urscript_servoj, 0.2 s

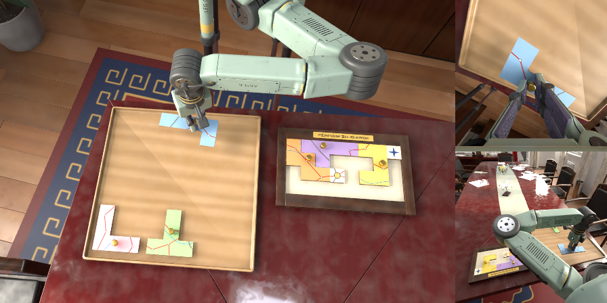R joints -45 105 76 137 69 88 -118, 506 -145 97, 0 0 -100, 41 -91 0, 13. Torso joints 580. Base. Camera 958 -44 1050, -36 -1 -93, -3 100 0
servoj([-0.7780, 1.8410, 1.3270, 2.3862, 1.2125, 1.5323, -2.0577])
rq_move(227)
set_torso([0.580])
set_base([0.000, 0.000, 0.0000])

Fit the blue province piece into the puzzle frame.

servoj([-0.8608, 1.7905, 1.2862, 2.3747, 1.2160, 1.6054, -1.7296])
rq_move(238)
